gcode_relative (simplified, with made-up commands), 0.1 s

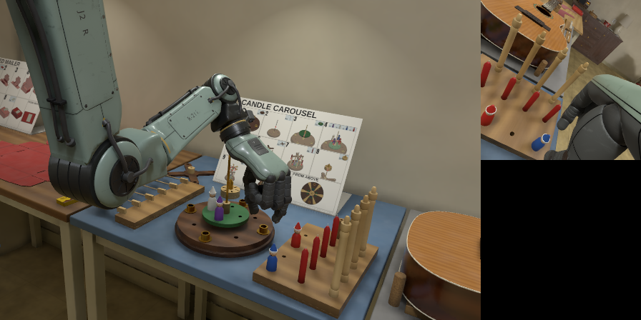R 487 -113 146, 0 -4 -100, -18 -98 4, 21, tips 19 29 148, 20 84 150, 8 53 90, -14 48 79. Base. Camera -221 -413 527, 84 43 -34, 48 -87 7

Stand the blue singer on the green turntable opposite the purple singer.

G91 G1 X-3.2 Y-8.1 Z-11.2 A0.3 B-0.1 C-2.0 S20.1
